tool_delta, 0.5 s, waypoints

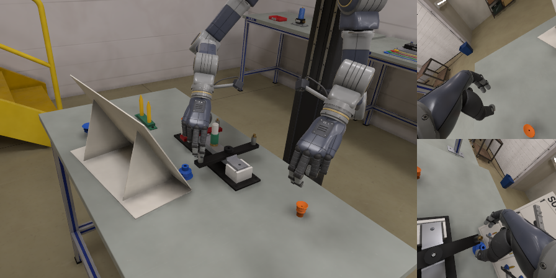R 3 516 858, 0 100 1, -16 1 -99, 65, tips 15 6 124, 24 86 126, 6 87 126, -10 40 62, -22 39 57. L 236 442 624, 0 100 0, 67 0 74, 37, tips 15 -21 124, 24 -73 125, 6 -73 125, -10 -40 66, -21 -39 60. Base. Camera 635, 2 50 87, 100 -5 0

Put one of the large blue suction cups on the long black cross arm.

R498498496499500500501t500500500i500500500m500500500r500500504l500500501 L500500500500500500499t501499500i500499500m500501500r500500500l500500500 B500500500
